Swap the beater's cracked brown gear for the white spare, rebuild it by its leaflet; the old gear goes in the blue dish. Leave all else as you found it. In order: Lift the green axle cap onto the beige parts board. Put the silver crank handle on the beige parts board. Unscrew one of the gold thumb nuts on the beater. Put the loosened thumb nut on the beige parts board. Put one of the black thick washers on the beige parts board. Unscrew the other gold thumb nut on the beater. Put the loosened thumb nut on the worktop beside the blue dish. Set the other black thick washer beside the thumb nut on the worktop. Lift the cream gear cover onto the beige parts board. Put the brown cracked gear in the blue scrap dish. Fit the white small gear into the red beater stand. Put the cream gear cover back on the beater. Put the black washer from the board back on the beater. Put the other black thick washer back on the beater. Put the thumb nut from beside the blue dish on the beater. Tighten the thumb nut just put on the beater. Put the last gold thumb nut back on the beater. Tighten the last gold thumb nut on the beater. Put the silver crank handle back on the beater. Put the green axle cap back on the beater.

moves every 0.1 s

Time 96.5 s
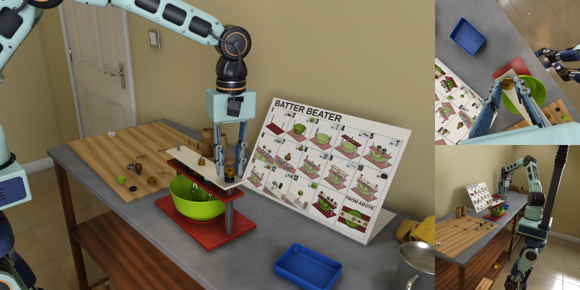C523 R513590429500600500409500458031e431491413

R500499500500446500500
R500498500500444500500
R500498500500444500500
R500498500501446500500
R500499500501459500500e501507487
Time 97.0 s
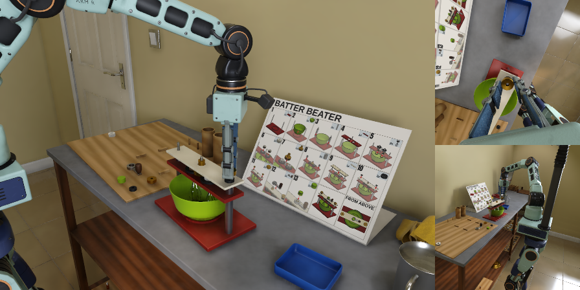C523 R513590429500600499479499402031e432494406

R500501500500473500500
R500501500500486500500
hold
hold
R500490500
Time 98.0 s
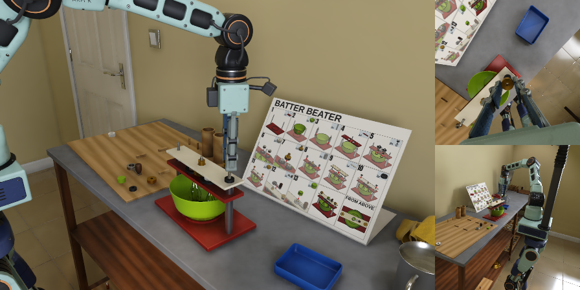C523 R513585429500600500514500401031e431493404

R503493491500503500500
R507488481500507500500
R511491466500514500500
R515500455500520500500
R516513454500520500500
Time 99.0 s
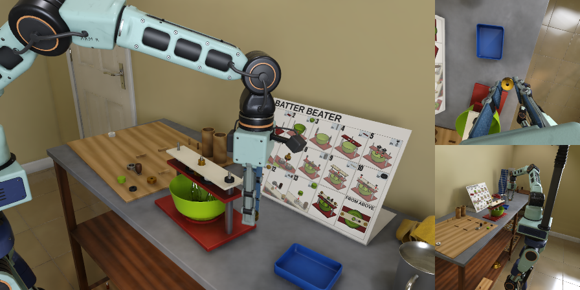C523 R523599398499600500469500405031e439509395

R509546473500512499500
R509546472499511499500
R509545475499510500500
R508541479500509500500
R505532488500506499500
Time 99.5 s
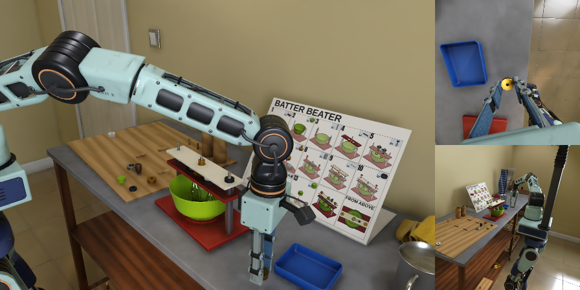C523 R528626383499600501449500414031e446528392

R502522495
R500514499
R500511500
hold
hold
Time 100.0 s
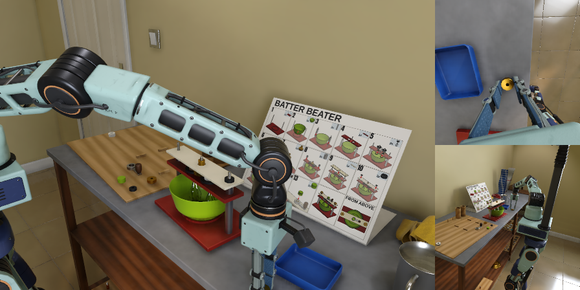C523 R529633382500600500447500415031e447532391

R499503501500500500515
hold
hold
hold
R500497500
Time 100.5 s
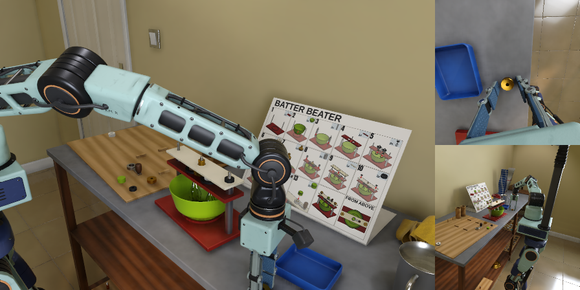C523 R529634382500600500447500415046e447532391

R500487501e499495497
R499475503500501500496
R496463512500503500500
R493457523500504501500
R492454528500505501500
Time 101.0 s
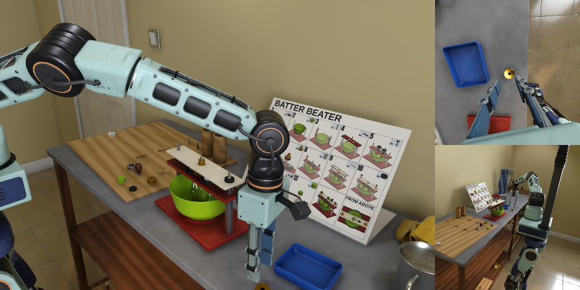C523 R528622385501600500445500417042e444521392

R491455529500506501500
R490454529500506500500
R490455528500506500500
R490455529501506501500
R490457530501506501500
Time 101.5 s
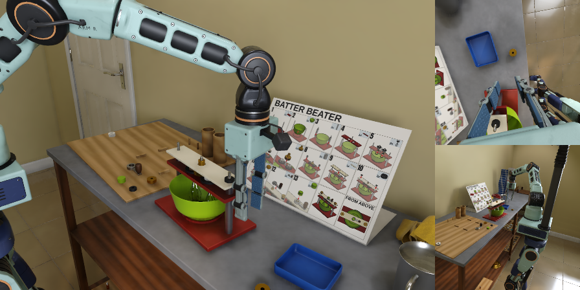C523 R522595402501600500435500424042e437502399

R489464535500507501500
R487472541500508501500
R485485546500509501500
R485495543500510501500
R489503532501507501500
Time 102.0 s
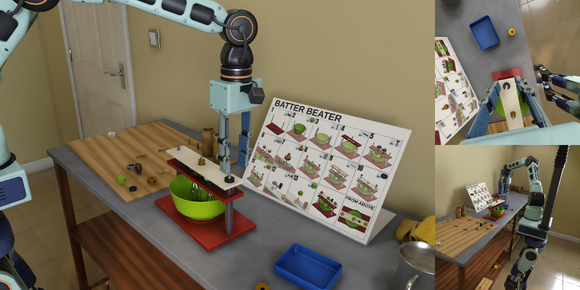C523 R514582424500600499424500435042e431491410

R495508518501504501500
R498507506
hold
R500500500
hold
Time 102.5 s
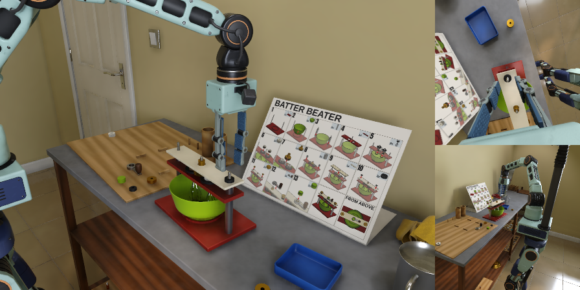C523 R513585429500600500421500438042e431490411

hold
hold
R500510500
R500519500500500499500e504506495
R500522499
R501517499
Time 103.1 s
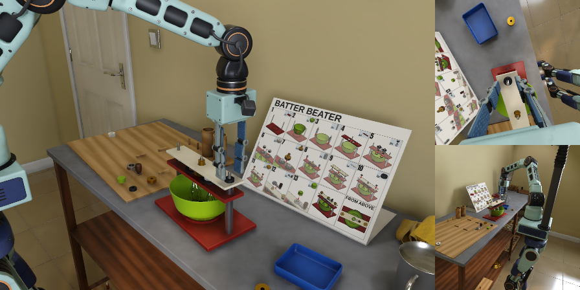C523 R513590429500600500422500438042e432492410

R500509500
R500504501
hold
R500500500500500500460
R500500500500500500460
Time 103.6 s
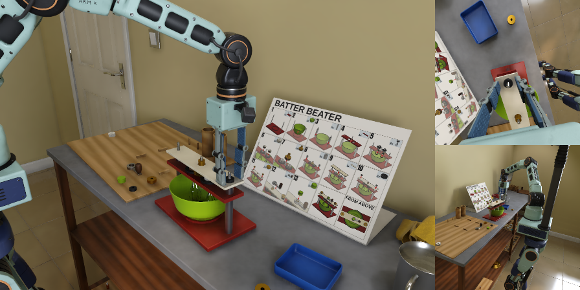C523 R513594429500600500422500438041e433493410

R500499500500500500460
hold
hold
hold
hold
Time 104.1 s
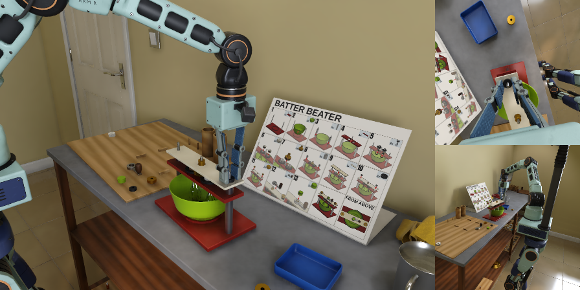C523 R513593429500600500422500438023e433493410

hold
R500492500
R500483500
R500479500
R500481500
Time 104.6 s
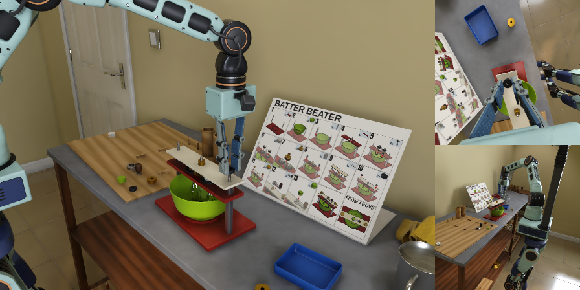C523 R513587429501600500422501438023e431491410

R501489500
hold
R500500500
hold
R500499499
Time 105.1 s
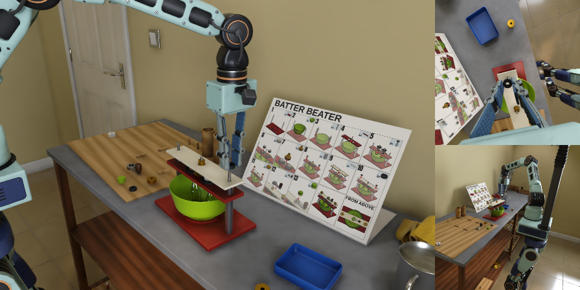C523 R513585429500600500422500438023e431491410

R501495492
R502490482
R503492468
R505499457
R505514459
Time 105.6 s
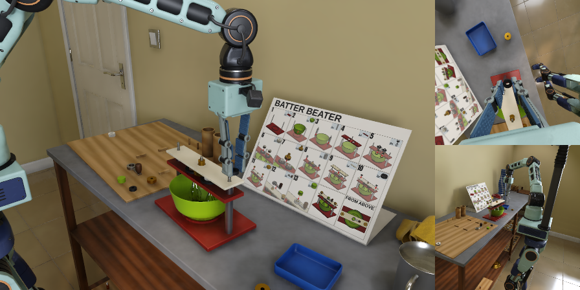C523 R515582416500600500422500438023e430491406

R504528467
R503540475499500500500
R503545480
R502548483
R502548483
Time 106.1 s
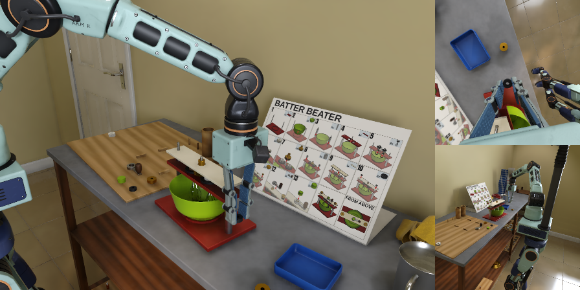C523 R516606401499600500422499438023e435501399

R502548483
R502547484
R501545486
R501539490
R501528494
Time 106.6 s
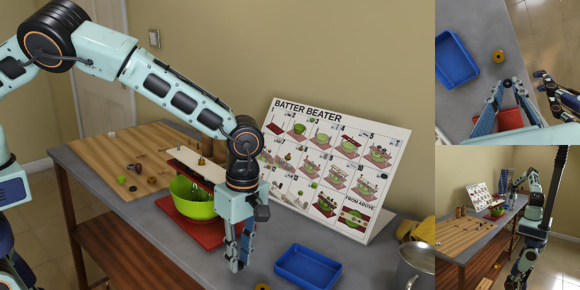C523 R517629394499600500422499438023e442514394

R500518498
R500512500
R500510501
R500506500
R500502500
hold
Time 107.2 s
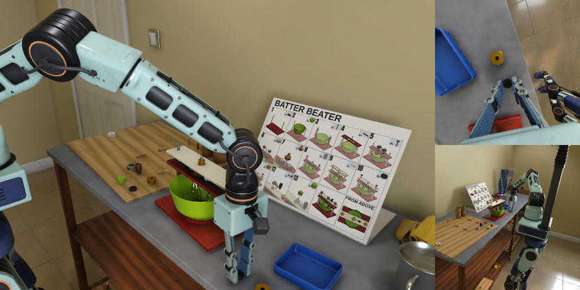C523 R518634394500600500422500438023e443518394

hold
R500502500500500500519
hold
hold
hold
hold
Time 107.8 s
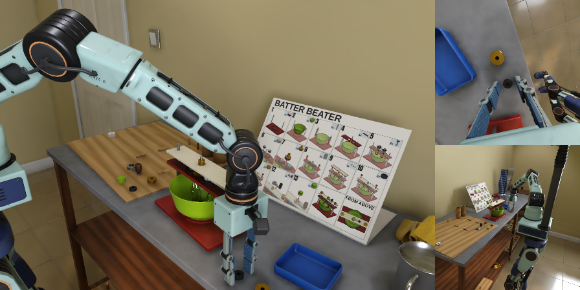C523 R518634394500600500422500438042e443518394

hold
R499494500
R499483501
R499468504500500500536
R497456508e487475502
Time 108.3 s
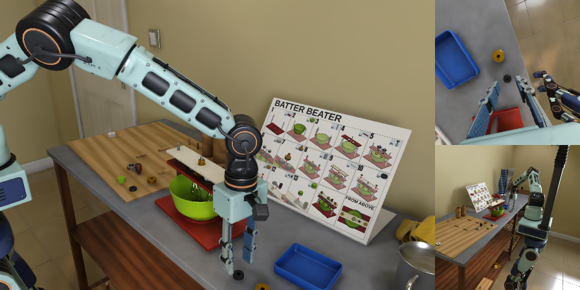C523 R517627395500600500422500438043e441513394

R496450512
R495449513
R495450514
R495450514
R494450516
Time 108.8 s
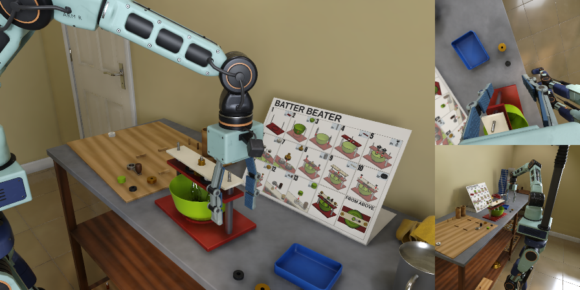C523 R514597403501600500422500438078e433498398

R492453519
R490461528
R486475538
R483488545
R481496549
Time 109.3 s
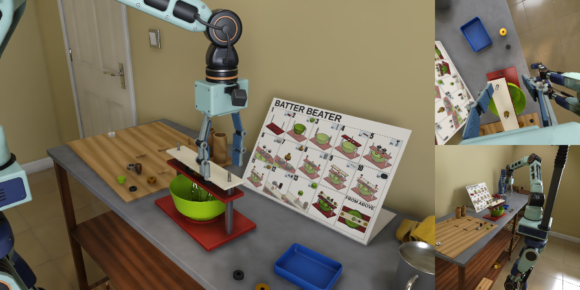C523 R507582421500600500421500438078e425486407

R481499550
R481500550
R482500548
R482500546e497494514
R486502537
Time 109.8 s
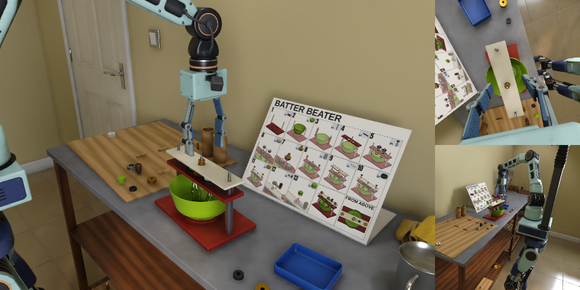C523 R497582447500600500421500438078e421481416

R491507523
R496508510
R499505503
hold
R500500500
hold
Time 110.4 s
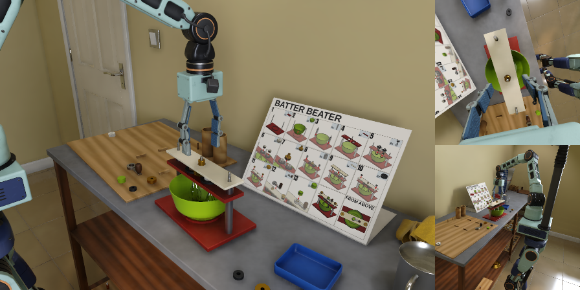C523 R495585452500600500422500438078e421481419

R500504500
R500511500
R501517500
R501520500
R500518500
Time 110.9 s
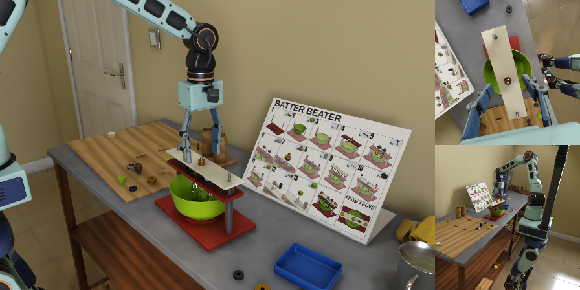C523 R495590452500600500422500438078e424483418

R500514500
R500509501
hold
hold
hold
